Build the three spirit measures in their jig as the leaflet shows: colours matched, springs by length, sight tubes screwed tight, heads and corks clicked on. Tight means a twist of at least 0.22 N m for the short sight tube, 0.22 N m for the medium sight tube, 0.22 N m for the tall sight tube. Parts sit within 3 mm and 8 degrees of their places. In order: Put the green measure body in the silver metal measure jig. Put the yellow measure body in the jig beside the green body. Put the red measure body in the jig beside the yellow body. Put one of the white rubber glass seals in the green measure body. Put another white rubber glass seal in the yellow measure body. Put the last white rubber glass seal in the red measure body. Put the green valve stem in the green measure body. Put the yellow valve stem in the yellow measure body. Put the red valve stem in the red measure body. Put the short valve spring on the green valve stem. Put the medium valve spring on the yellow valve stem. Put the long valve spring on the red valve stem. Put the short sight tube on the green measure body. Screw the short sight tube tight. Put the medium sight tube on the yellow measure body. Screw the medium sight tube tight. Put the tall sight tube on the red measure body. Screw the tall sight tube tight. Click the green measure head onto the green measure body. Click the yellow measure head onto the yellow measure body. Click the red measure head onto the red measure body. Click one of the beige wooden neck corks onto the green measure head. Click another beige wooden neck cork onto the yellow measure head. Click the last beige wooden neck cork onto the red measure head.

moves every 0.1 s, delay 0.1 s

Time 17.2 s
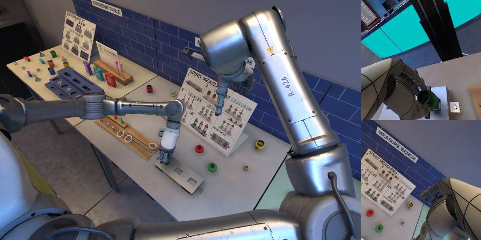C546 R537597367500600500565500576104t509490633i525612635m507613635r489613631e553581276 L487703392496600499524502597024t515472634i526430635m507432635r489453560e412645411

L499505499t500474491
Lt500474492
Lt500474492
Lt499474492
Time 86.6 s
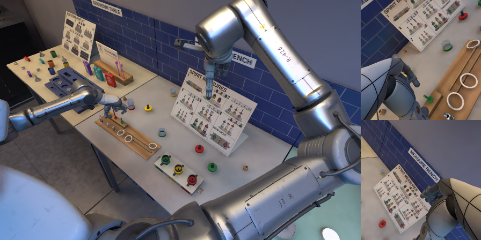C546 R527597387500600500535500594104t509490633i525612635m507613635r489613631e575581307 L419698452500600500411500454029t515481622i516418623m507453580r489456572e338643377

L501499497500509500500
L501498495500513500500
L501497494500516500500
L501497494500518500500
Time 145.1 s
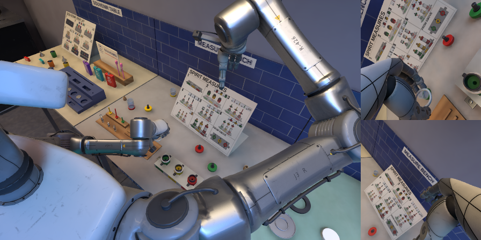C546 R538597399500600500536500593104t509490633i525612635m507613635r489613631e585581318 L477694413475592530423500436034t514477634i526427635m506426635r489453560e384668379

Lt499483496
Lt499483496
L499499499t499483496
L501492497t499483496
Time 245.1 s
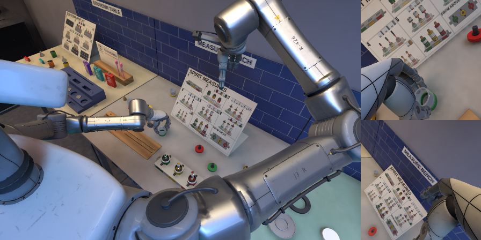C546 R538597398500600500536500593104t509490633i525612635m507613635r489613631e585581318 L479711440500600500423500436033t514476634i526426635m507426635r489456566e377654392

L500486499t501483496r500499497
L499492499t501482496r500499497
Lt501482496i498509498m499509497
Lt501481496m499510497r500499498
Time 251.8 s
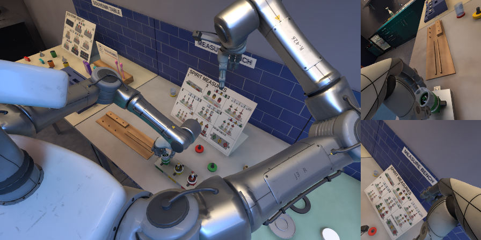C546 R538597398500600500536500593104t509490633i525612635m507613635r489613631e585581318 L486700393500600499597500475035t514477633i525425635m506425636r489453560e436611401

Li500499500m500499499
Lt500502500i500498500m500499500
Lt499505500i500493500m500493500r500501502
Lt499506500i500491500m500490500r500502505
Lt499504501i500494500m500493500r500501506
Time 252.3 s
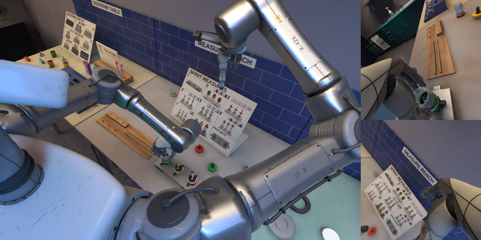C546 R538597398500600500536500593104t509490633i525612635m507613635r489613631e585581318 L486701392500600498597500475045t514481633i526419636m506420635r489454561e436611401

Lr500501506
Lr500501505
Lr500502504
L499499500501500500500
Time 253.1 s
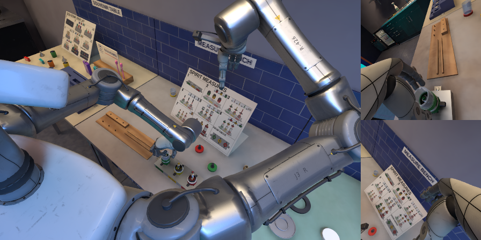C546 R538597398500600500536500593104t509490633i525612635m507613635r489613631e585581318 L486700393500600500600500490052t513484634i526415636m506415635r489457571e436612401

L499499499500444500500
L498499499499443500500e482511506
L498499499499444500500
L498499500500444499500
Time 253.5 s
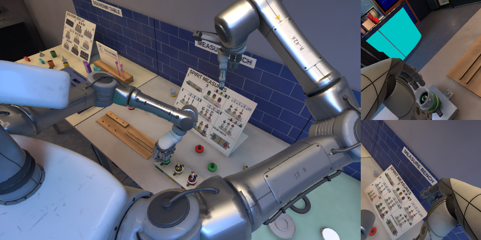C546 R538597399500600500536500593104t509490633i525612635m507613635r489613631e585581318 L486700393499600500577500564052t513483634i526415636m506415635r489457571e431616402

L498500499500443499500e460507513
L498499499499443499500
L499499499499443499500
L498499500500444499500e447502510
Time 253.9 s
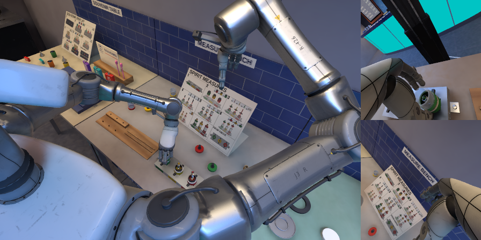C546 R538597398500600500536500593104t509490633i525612635m507613635r489613631e585581318 L486700392499600500508500600052t513483634i526415636m506415635r489457571e415618408

L499499500500444499500
L499499500500446498500e452494506
L498500499500449498500
L498499498500452498500e460507498
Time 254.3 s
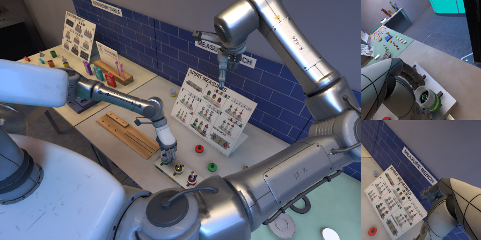C546 R538597398500600500536500593104t509490633i525612635m507613635r489613631e585581318 L486701393498600501435498576052t513483634i526415636m506415635r489457571e395617412

L499499497500453498500e458535487
L499499496500453498500
L499499497501450498500
L500499498502446498500
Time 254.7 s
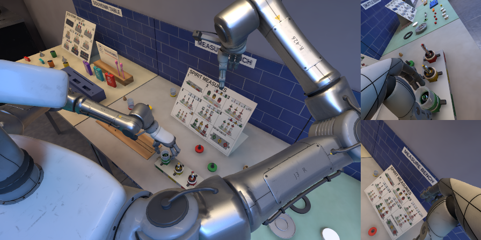C546 R538597398500600500536500593104t509490633i525612635m507613635r489613631e585581318 L486700393498600499402498519052t513483634i526415636m506415635r489457571e379627408

L500499499502444498500
L500499499502445499500
L500499498502463499500
L500499498502484499500
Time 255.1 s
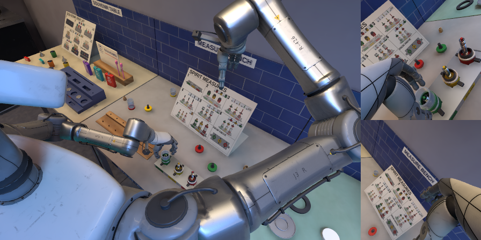C546 R538597398500600500536500593104t509490633i525612635m507613635r489613631e585581318 L486700393500600498416499446052t513483634i526415636m506415635r489457571e376654391

hold
hold
Lt500498500i500502500m500501500
Lt501494500i500505500m500505500
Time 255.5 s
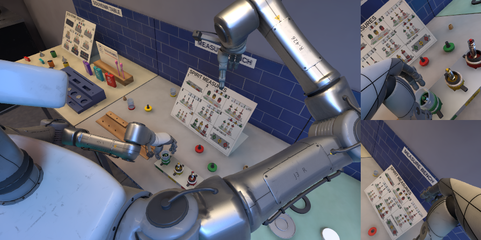C546 R538597399500600500536500593104t509490633i525612635m507613635r489613631e585581318 L486700393500600500419500441052t513483634i526415636m506415635r489457571e377659388

Li500505500
Lt501495500i500505500m500505500
Lt501495500i500505500m500505500
L499499500t501495500i500505500m500505500
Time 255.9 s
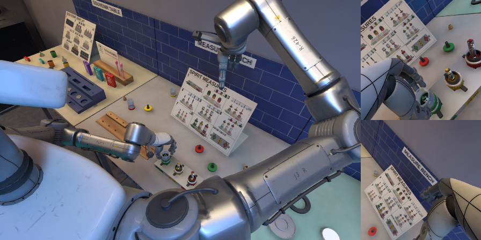C546 R538597398500600500536500593104t509490633i525612635m507613635r489613631e585581318 L486700393500600500419500441040t514478635i526422636m506421635r489457571e377659388

Lt501495500i500506500m500505500
Lt500500499i500501500m500502500
Lt501491498i499504499m500503499r500500499
Lt502481496i499507498m500506498r500500497
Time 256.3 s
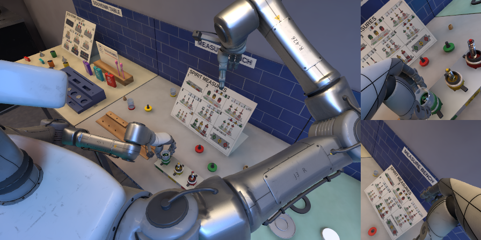C546 R538597398500600500536500593104t509490633i525612635m507613635r489613631e585581318 L487700393500600500419500441036t514477634i526425636m506424636r489457571e378659388

Lt502474493i498511497m500510496
L499499499500501500500t502476493i498512497r500500497
L499499499500503500500t502476493i498513497m500511496r500500497
L499499499500505500500t502477494r500500497
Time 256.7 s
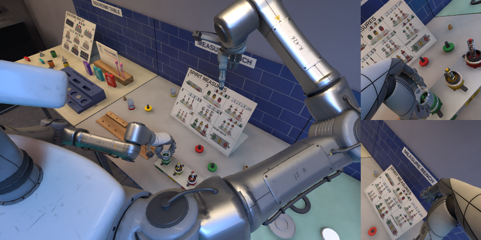C546 R538597398500600500536500593104t509490633i525612635m507613635r489613631e585581318 L486700393500600500419500442033t515473634i526425636m506424635r489456568e377659388

L499499500500506500500t502477494r500500497
L499499500500510500500t502477493r500499497
L499499499500515500500t502476493r500499497
L499500499500523500500t502476493r500499497
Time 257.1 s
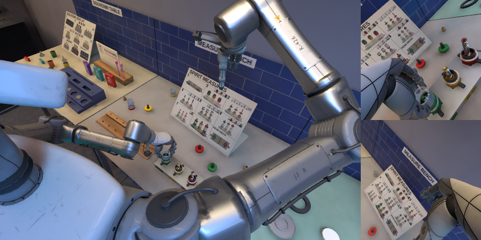C546 R538597398500600500536500593104t509490633i525612635m507613635r489613631e585581318 L487700393500600500412500452033t515474634i526425636m506425635r489456564e376656390

L499500499500531500500t502477493r500499498
L499500499499542500500t502477494
L499500499499551500500t502476494r500498499
L498500500499552500500t502476494
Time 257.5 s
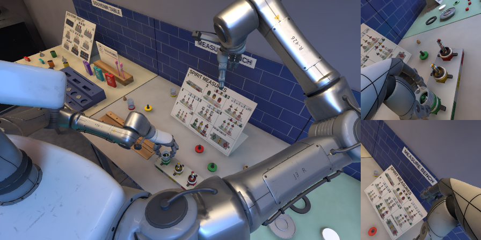C546 R538597398500600500536500593104t509490633i525612635m507613635r489613631e585581318 L487700392499600501400499500033t515474634i526425636m506425635r489455561e374643399

L498500501499548500500t502476493
L499500501499545500500t502476493e539452519
L499499500499546500500t502476493
L498499499499548501500t502476493
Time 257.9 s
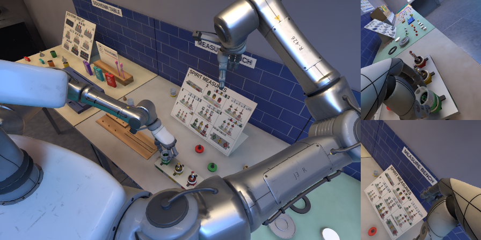C546 R538597398500600500536500593104t509490633i525612635m507613635r489613631e585581318 L486701393500600501422500563032t515474634i526425636m506425635r489453560e386617412

L499500498499552501500t501476493
L499500499499555501500t501476493
L499499499499557502500t501476493e560501490
L499499499500557502500t501476493
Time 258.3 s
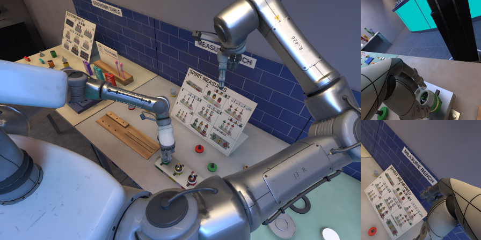C546 R538597399500600500536500593104t509490633i525612635m507613635r489613631e585581318 L486701393502600500485501599033t515474634i526425636m506425635r489453560e402618411

L499499499501557501500t501476493
L499499499501557501500t501476493e551495484
L498499500501557501500t501476493m500510497
L499499500501557501500t501476493
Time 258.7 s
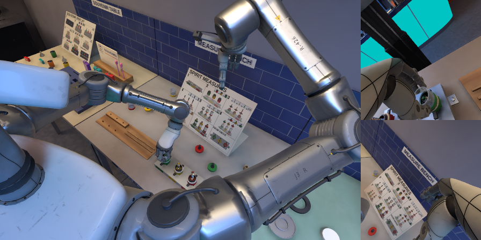C546 R538597398500600500536500593104t509490633i525612635m507613635r489613631e585581318 L486701393501600499561500579033t515474634i526425636m506425635r489453560e423617406

L499500499502558501500t501476493e530492487
L499500499502558501500t501476493
L499499500502557500500t501476493
L499499500501553500500t501476493e511488498
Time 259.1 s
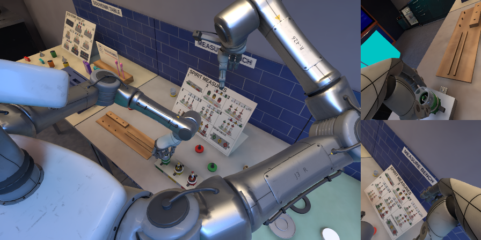C546 R538597398500600500536500593104t509490633i525612635m507613635r489613631e585581318 L486701393500600499599500510033t515474634i526425636m506425635r489453560e434613401

L499500499501535500500t501476493
L499500499t501476493
Lt501476493
L499499500500500500500t501476493
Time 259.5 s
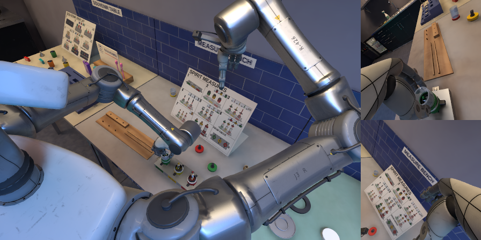C546 R538597398500600500536500593104t509490633i525612635m507613635r489613631e585581318 L486701393500600500595500470033t515474634i526425636m506425635r489453560e437610401

Lt501476493
Lt501476493
Lt500482496i499510498m500508498
Lt500494499i500503499m500503499
Lt500501500i500499500m500499500
hold
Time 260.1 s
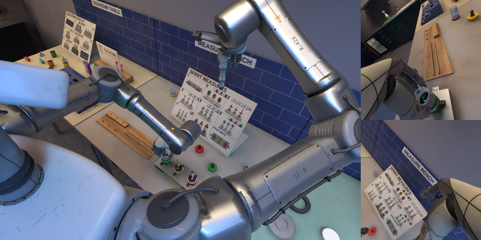C546 R538597398500600500536500593104t509490633i525612635m507613635r489613631e585581318 L486700393500600500595500470035t514475634i526424636m506424635r489453560e437609401

Li500499500m500499500
Lt500501500i500499500m500499500
Lt500502500i500497500m500497500
Lt499507500i500494500m500493500r500501503
Lt499507500i500493500m500492500r500503506
Lm500495500r500503507
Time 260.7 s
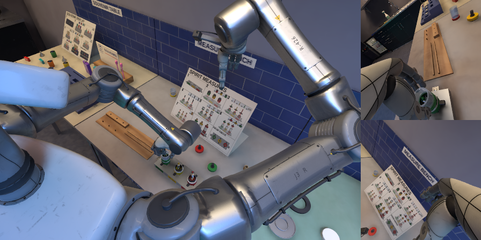C546 R538597398500600500536500593104t509490633i525612635m507613635r489613631e585581318 L486701393500600500595500470043t514479634i526420636m506420635r489453561e437610401

Lt500501499m500499500r500502507
hold
L498499499500496500500r500500503
L498500499500478500500
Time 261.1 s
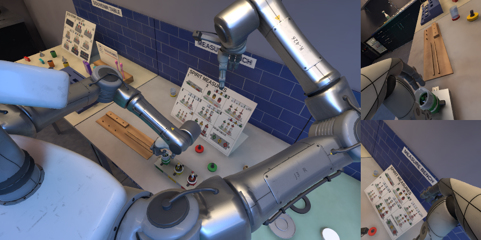C546 R538597398500600500536500593104t509490633i525612635m507613635r489613631e585581318 L486701393500600500595500470051t513483634i526415636m506415635r489457570e437610401

L498500500500458500500
L498500500500447500500
L498499500500444500500e488511503
L498499499500444500500
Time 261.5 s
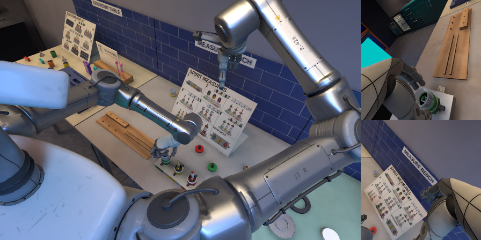C546 R538597398500600500536500593104t509490633i525612635m507613635r489613631e585581318 L486701393500600500598500519051t513483633i526415636m506415635r489457571e435614401

L498499498500445500500
L497500498499444499500e467508512
L498499499499444499500
L498498500499444499500
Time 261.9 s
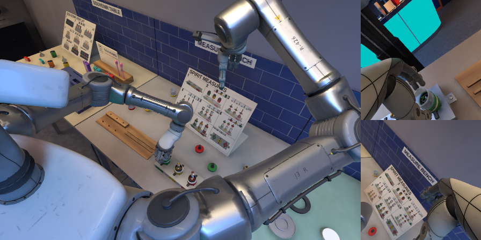C546 R538597398500600500536500593104t509490633i525612635m507613635r489613631e585581318 L486701393499600501556500583051t513483633i526415636m506415635r489457571e424617405

L498499499499444499500e450505512
L498499499500444499500
L498499499500444499500e447499508
L498500499500446498500
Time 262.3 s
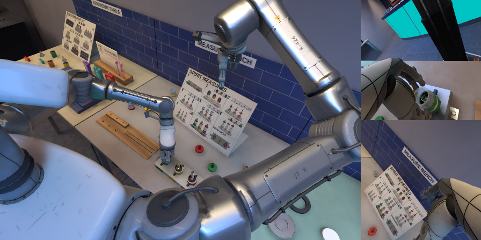C546 R538597399500600500536500593104t509490633i525612635m507613635r489613631e585581318 L486701393499600501479499598051t513483633i526415636m506415635r489457571e405618410

L499500499500448498500
L499499497500451498500e460506498
L499499496500453498500e459530489
L499499495500452498500e460555477
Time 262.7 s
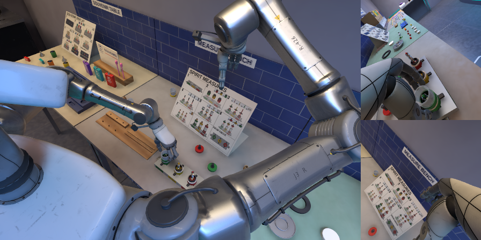C546 R538597398500600500536500593104t509490633i525612635m507613635r489613631e585581318 L486701393498600500418498558051t513483633i526415636m506415635r489457571e387617412

L499499497501449498500e468571466
L500499498501446498500
L501500499502444498500
L501499499502453499500
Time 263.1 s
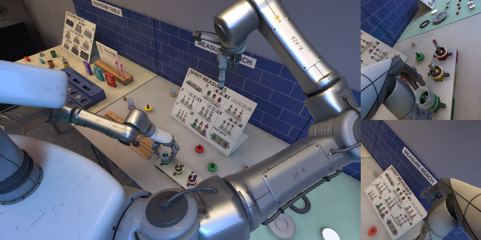C546 R538597398500600500536500593104t509490633i525612635m507613635r489613631e585581318 L486701392499600498400498490051t513483633i526415636m506415635r489457571e374642400

L500498498502474499500
hold
hold
L499500500501500500500
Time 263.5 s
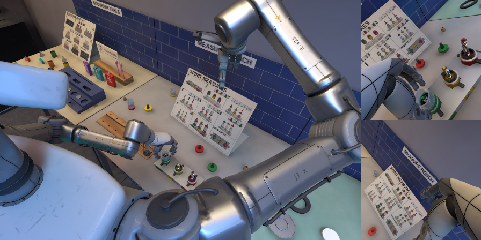C546 R538597398500600500536500593104t509490633i525612635m507613635r489613631e585581318 L486700392500600499414500450051t513483633i526415636m506415635r489457571e376656390

Lt500497501i500504500m500503501
Lt501496501i500506500m500505501
Li500506500m500505500
Lt501495500i500506500m500506500
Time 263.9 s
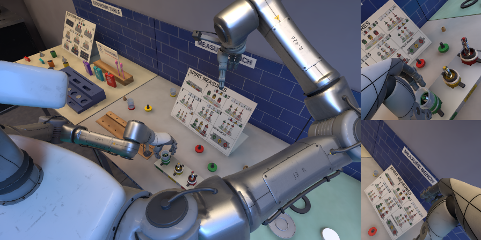C546 R538597398500600500536500593104t509490633i525612635m507613635r489613631e585581318 L486701393500600500414500450046t513480634i526419636m506418636r489457571e376657390

L499499499t501496500i500506500m500506500
Lt501495500i500506500m500506500
Lt500500499i499502500m500506500
Lt500495499i499503499m500503499
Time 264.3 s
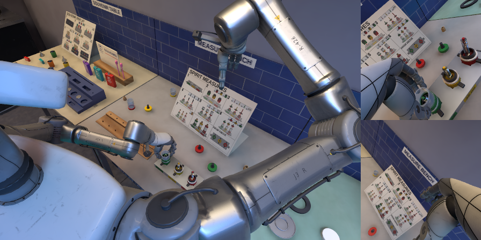C546 R538597398500600500536500593104t509490633i525612635m507613635r489613631e585581318 L486701393500600500414500450036t514477635i526425636m506425636r489457571e376657390

Lt501486497i499507498m500505497r500500498
Lt502477495i499511497m500508496r500500497
Lt502475494i499512497m500510496r500500497
L499499499500502500500t502476494i498512497r500500497
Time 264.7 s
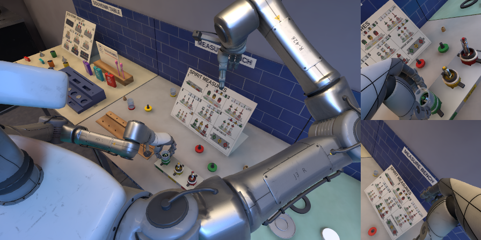C546 R538597398500600500536500593104t509490633i525612635m507613635r489613631e585581318 L486701393500600500414500450033t514476634i526427636m506426635r489457569e376657390

L499499499500504500500t502476494m500511497r500500497
L499499499500505500500t502477494r500500497
L499499499500508500500t502477494m500511496r500499497
L499499499500513500500t502477494r500499497
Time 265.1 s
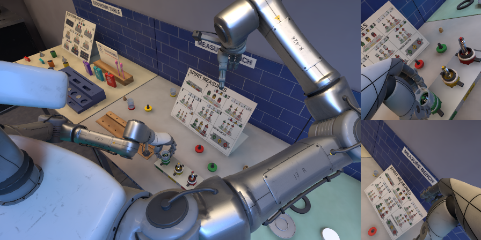C546 R538597398500600500536500593104t509490633i525612635m507613635r489613631e585581318 L486701392500600500411500454033t514475634i526426636m507426636r489456566e376655391

L499499500500519500500t502477494r500499497e495476517
L498499500500527500500t502477494r500499497
L498500499499536500500t502476494
L498500499499545500500t502476494r500499499
